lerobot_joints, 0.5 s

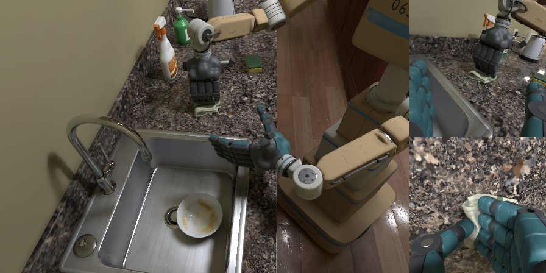R joints 24 37 78 -140 100 127, 533 -452 911, 4 6 -100, 59 80 7, 5, tips 0 -20 181, 43 11 184, 14 11 184, -14 11 184, -43 11 184. L joints 45 -5 33 89 -74 -1, 592 -168 991, 0 -99 -11, -97 -2 23, 156, tips 0 97 180, 43 -93 183, 14 -93 183, -14 -93 183, -43 -93 183. Torso joints 630. Camera 974 258 1650, -32 -56 -77, -81 58 -8
{"right_j1.pos": 23.9, "right_j2.pos": 37.4, "right_j3.pos": 78.0, "right_j4.pos": -140.3, "right_j5.pos": 100.3, "right_j6.pos": 126.6, "right_grip.pos": 3, "right_thumb_x.pos": 0.0, "right_thumb_y.pos": -20.2, "right_thumb_z.pos": 181.2, "right_index_x.pos": 42.7, "right_index_y.pos": 11.0, "right_index_z.pos": 184.0, "right_middle_x.pos": 14.2, "right_middle_y.pos": 11.1, "right_middle_z.pos": 184.0, "right_ring_x.pos": -14.2, "right_ring_y.pos": 11.1, "right_ring_z.pos": 184.0, "right_little_x.pos": -42.7, "right_little_y.pos": 11.0, "right_little_z.pos": 184.0, "left_j1.pos": 45.0, "left_j2.pos": -4.7, "left_j3.pos": 32.8, "left_j4.pos": 89.0, "left_j5.pos": -74.2, "left_j6.pos": -1.0, "left_grip.pos": 100, "left_thumb_x.pos": 0.0, "left_thumb_y.pos": 96.6, "left_thumb_z.pos": 180.2, "left_index_x.pos": 42.7, "left_index_y.pos": -93.4, "left_index_z.pos": 183.4, "left_middle_x.pos": 14.2, "left_middle_y.pos": -93.4, "left_middle_z.pos": 183.4, "left_ring_x.pos": -14.2, "left_ring_y.pos": -93.4, "left_ring_z.pos": 183.4, "left_little_x.pos": -42.7, "left_little_y.pos": -93.4, "left_little_z.pos": 183.4, "t1.pos": 629.5}

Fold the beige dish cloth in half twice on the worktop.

{"right_j1.pos": 21.0, "right_j2.pos": 42.5, "right_j3.pos": 81.0, "right_j4.pos": -127.7, "right_j5.pos": 95.3, "right_j6.pos": 127.9, "right_grip.pos": 0, "right_thumb_x.pos": 0.0, "right_thumb_y.pos": -1.2, "right_thumb_z.pos": 172.5, "right_index_x.pos": 42.7, "right_index_y.pos": 2.3, "right_index_z.pos": 180.4, "right_middle_x.pos": 14.2, "right_middle_y.pos": 2.4, "right_middle_z.pos": 180.4, "right_ring_x.pos": -14.2, "right_ring_y.pos": 2.4, "right_ring_z.pos": 180.4, "right_little_x.pos": -42.7, "right_little_y.pos": 2.3, "right_little_z.pos": 180.4, "left_j1.pos": 44.9, "left_j2.pos": -4.6, "left_j3.pos": 32.8, "left_j4.pos": 89.1, "left_j5.pos": -74.3, "left_j6.pos": -1.0, "left_grip.pos": 100, "left_thumb_x.pos": 0.0, "left_thumb_y.pos": 96.6, "left_thumb_z.pos": 180.2, "left_index_x.pos": 42.7, "left_index_y.pos": -93.4, "left_index_z.pos": 183.4, "left_middle_x.pos": 14.2, "left_middle_y.pos": -93.4, "left_middle_z.pos": 183.4, "left_ring_x.pos": -14.2, "left_ring_y.pos": -93.4, "left_ring_z.pos": 183.4, "left_little_x.pos": -42.7, "left_little_y.pos": -93.4, "left_little_z.pos": 183.4, "t1.pos": 629.6}
